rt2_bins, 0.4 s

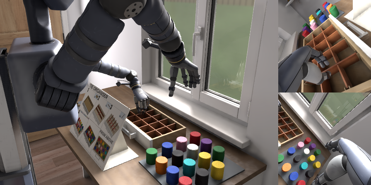R 491 -146 407, 0 0 -100, 87 50 0, 96, tips 15 -12 123, 21 106 124, 4 106 125, -13 107 122, -28 104 102. L 531 367 70, 0 -9 -100, -21 97 -9, 16, tips 15 -31 125, 24 -62 125, 7 -63 125, -10 -40 66, -21 -39 60. Camera 47 -913 753, 32 87 -38, 93 -36 -2

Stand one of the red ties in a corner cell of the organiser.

0 128 128 128 128 128 128 0 128 128 128 128 128 128 128 128 128 128 128 128 128 128 128 120 142 178 128 128 146 213 128 128 128 128 128 128 128 128 128 128 128 128 128 128 128
